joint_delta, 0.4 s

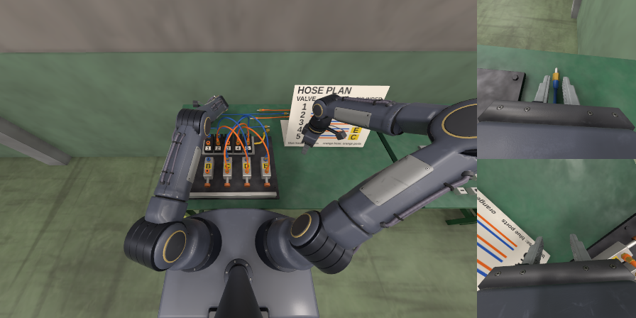R joints 34 31 34 102 -47 63 -29, 442 -310 120, -6 -7 -100, -79 62 0, 49. L joints -13 84 -19 40 -51 80 -60, 654 260 30, -1 77 -64, 100 2 0, 22. Torso joints 568. Base. Head 0 60. Camera 41 -1 715, 50 0 -87, 0 -100 0

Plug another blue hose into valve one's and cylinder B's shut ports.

L508515498492499490509500 B500500500
